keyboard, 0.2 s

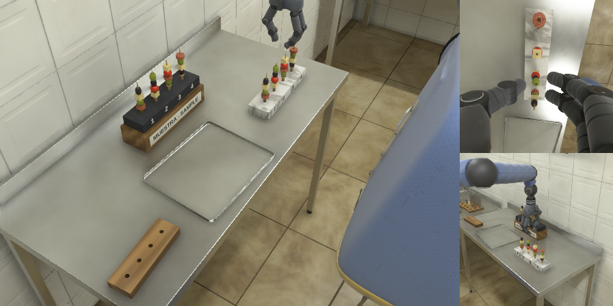R 176 837 1370, 0 100 1, 85 1 -52, 30, tips 0 -27 177, 15 25 178, -15 25 178. Base. Camera 1070, 0 71 71, 100 0 0

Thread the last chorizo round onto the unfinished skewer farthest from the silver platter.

> r1 s2
